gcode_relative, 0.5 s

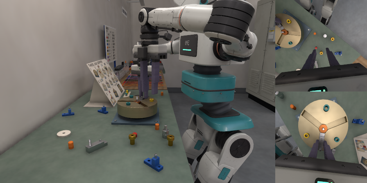R 344 -92 918, 0 0 -100, 73 -69 0, 22. L 371 200 1024, 0 0 -100, -53 85 0, 44. Base. Camera 509 881 1192, -13 -96 -24, -99 14 -1

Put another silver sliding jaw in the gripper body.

T1 G91 G1 X0.1 Y0.0 Z6.0 A0.0 B0.0 C0.0 S44.5
